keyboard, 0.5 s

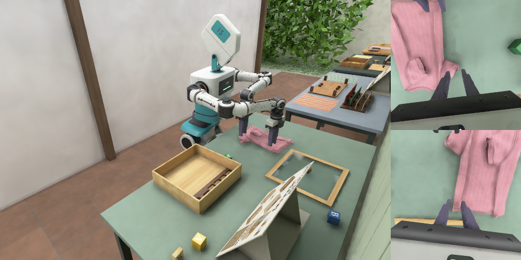R 445 740 1165, 0 100 0, 75 0 66, 32. L 287 728 1272, 0 100 1, -67 0 -74, 36. Base. Camera 801, -1 48 88, 100 3 0

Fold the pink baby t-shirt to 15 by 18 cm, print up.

R> d2 f5 s1 L> a1 f4 s2
